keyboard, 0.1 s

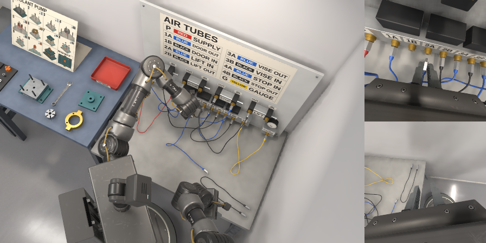R 213 1413 297, 47 88 -6, -12 0 -99, 28. L 134 1616 873, 24 84 49, 90 0 -44, 12. Base. Camera 1692, 4 90 44, 100 -5 0

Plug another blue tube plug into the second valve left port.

L> d2 w4 x12
